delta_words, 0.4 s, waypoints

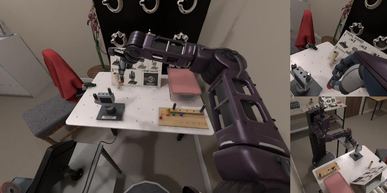R -114 299 447, -33 94 -7, -21 0 98, 10, tips 13 25 104, 20 48 105, 5 48 105, -9 35 47, -18 35 43. Base. Head -14 46. Camera 612, 0 72 70, 100 0 0

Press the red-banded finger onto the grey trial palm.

R left 100 down 5 away 2 ccw 7 close 10t501514496i498494498m500492497r500500500l500500500 B500500500
